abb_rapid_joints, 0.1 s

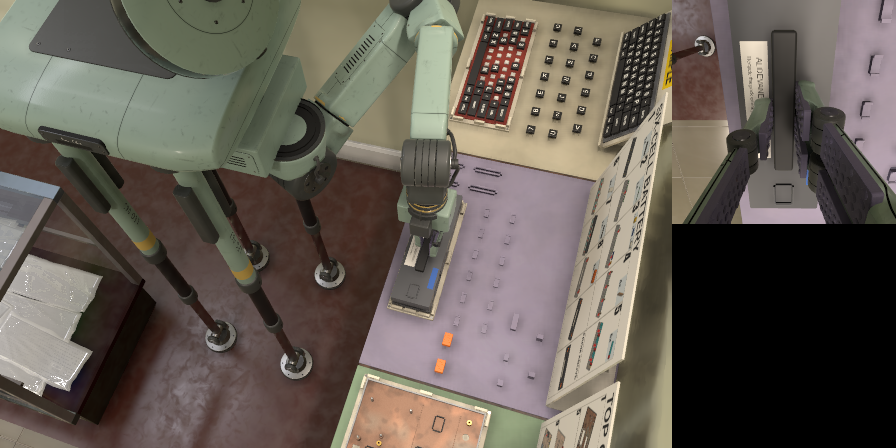R joints -63 116 58 133 50 93 -168, 495 -78 884, 0 0 -100, 100 0 0, 15. Torso joints 496. Camera 655 -615 1991, -26 41 -87, 94 32 -12
MoveAbsJ [-63.0,116.1,58.3,132.7,49.8,92.8,-168.0], vmax, fine, tool0;
g_MoveTo 15.2;
Set_torso [496.2];

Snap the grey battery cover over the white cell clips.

MoveAbsJ [-63.0,116.0,58.9,133.3,50.3,92.2,-168.1], vmax, fine, tool0;
g_MoveTo 8.1;
